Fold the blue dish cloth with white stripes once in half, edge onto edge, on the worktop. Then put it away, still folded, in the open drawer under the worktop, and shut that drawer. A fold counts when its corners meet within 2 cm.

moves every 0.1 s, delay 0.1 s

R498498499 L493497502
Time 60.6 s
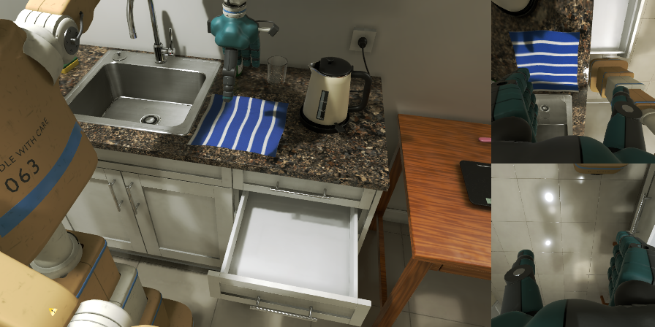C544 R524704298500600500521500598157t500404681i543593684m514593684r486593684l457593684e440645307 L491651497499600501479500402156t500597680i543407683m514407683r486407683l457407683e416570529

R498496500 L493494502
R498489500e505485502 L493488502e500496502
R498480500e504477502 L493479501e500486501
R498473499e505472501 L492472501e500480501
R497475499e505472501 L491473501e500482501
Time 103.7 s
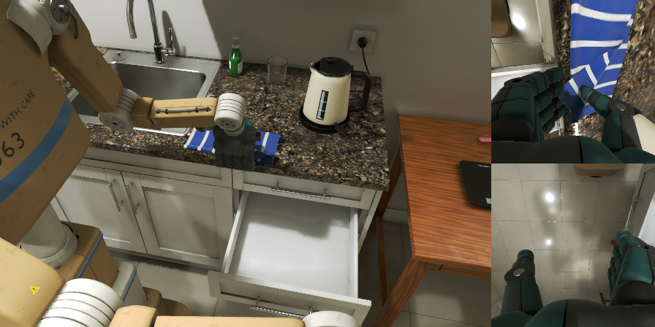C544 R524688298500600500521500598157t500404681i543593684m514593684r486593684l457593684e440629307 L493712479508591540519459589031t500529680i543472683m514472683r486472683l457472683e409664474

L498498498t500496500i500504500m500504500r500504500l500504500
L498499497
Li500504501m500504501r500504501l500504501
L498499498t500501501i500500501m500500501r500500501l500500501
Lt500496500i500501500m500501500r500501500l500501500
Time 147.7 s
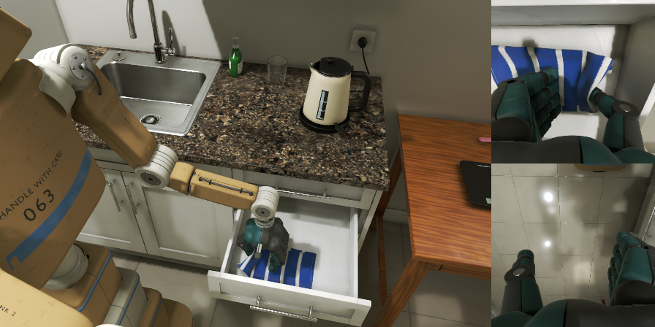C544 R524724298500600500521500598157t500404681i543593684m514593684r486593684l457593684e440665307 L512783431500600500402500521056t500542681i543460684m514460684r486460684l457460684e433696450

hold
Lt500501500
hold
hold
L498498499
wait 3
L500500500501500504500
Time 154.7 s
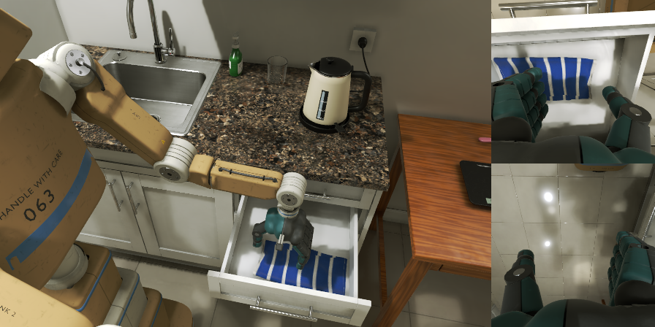C544 R524724298500600500521500598157t500404681i543593684m514593684r486593684l457593684e440665307 L525763424496600499404496526112t500571681i543434684m514434684r486434684l457434684e448687446

L501512505500505498500t500490500i500511500m500511500r500511500l500511500
L501512505500504498500t500489500i500511500m500511500r500511500l500511500
L501512505500504499500t500490500i500511500m500511500r500511500l500511500
L500512504500504499500t500490500i500510500m500510500r500510500l500510500
L500512504500504498500t500489500i500505500m500505500r500505500l500505500
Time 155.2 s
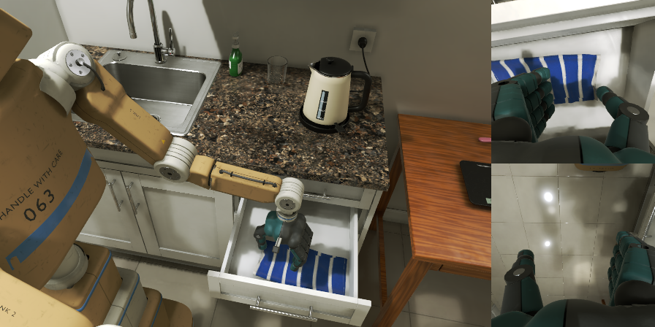C544 R524724298500600500521500598157t500404681i543593684m514593684r486593684l457593684e440665307 L526770426497600499406498534084t500559681i543449684m514449684r486449684l457449684e449686446

L500512504500503498500t500499500i500501500m500501500r500501500l500501500
L500512504500503498500t500491499i500505499m500505499r500505499l500505499
L500511503500503498500t500498500i500502500m500502500r500502500l500502500
L499512503500503499500t500495500
L500512502500502499500t500495499i500502500m500502500r500502500l500502500
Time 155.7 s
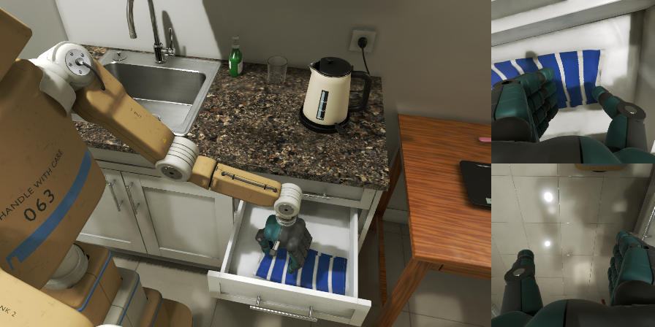C544 R524724298500600500521500598157t500404681i543593684m514593684r486593684l457593684e440665307 L527778428500600499408500540070t500551681i543455683m514455683r486455683l457455683e450685446

L499512503500502499500t500489498i500505499m500505499r500505499l500505499
L498511502500502499500t500498500i500501500m500501500r500501500l500501500
L498508501i500498500m500498500r500498500l500498500
L498506500
L498502501i500498500m500498500r500498500l500498500
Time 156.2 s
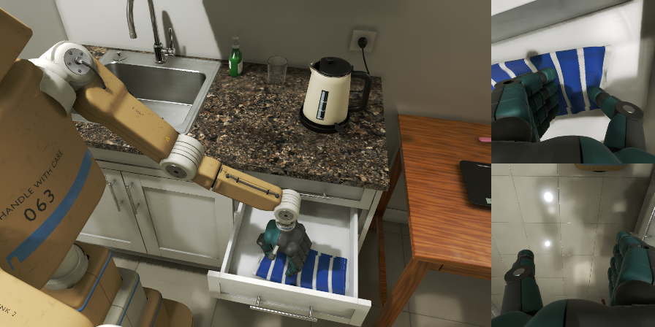C544 R524724298500600500521500598157t500404681i543593684m514593684r486593684l457593684e440665307 L528786429500600499410500543065t500547680i543456683m514456683r486456683l457456683e455681444

Lt500503500i500498500m500498500r500498500l500498500
L495500502500500499500t500504500i500497500m500497500r500497500l500497500
L494500502t500505500
L493500502t500507500i500496500m500496500r500496500l500496500
L493500502i500498500m500498500r500498500l500498500
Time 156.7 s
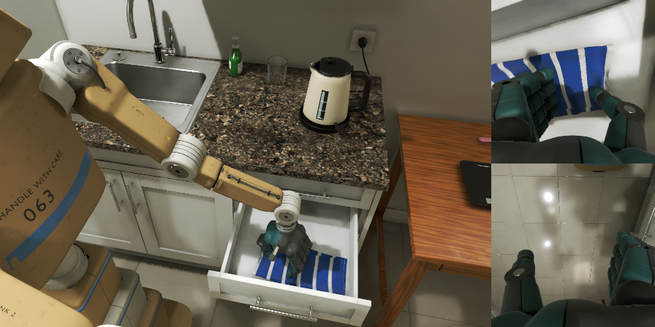C544 R524724298500600500521500598157t500404681i543593684m514593684r486593684l457593684e440665307 L528786429500600500410500543071t500549680i543453683m514453683r486453683l457453683e454682444

L493500502t500510500i500495500m500495500r500495500l500495500
L493500502t500508500i500498500m500498500r500498500l500498500
L494500502t500511500i500495500m500495500r500495500l500495500
L494500502t500508500i500497500m500497500r500497500l500497500
L494500502t500510500i500494500m500494500r500494500l500494500
